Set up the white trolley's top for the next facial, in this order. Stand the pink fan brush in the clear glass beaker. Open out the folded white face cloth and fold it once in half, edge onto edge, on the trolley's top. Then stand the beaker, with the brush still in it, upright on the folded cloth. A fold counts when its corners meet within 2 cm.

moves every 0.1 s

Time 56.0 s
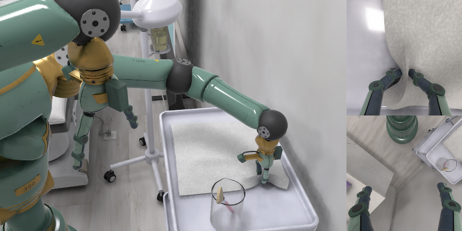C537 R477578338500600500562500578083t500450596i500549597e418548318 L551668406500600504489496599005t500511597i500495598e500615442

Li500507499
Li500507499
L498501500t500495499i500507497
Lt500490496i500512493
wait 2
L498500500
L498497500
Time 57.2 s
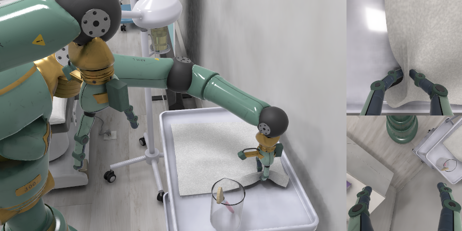C537 R477578338500600500562500578083t500450596i500549597e418548318 L550665406500600504489496599003t500511596i500497597e500614443

hold
hold
hold
L498492504499501499500
L498484509
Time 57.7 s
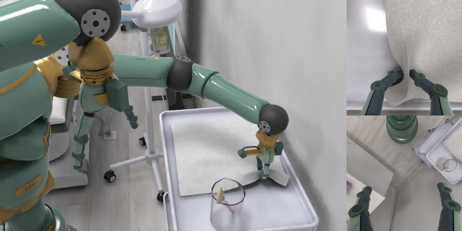C537 R477578338500600500562500578083t500450596i500549597e418548318 L550663407500600503489497599003t500511596i500497597e500614444

L497476516498501500500
L497472523497501500500
L496474532
L495478540499501500500
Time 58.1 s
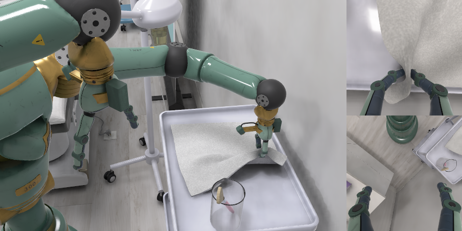C537 R477578338500600500562500578083t500450596i500549597e418548318 L550653417501600500490500600003t500511596i500497597e497608452

L495486545
L495494547500502500500
L495503547t500491497
L495510545500501500500
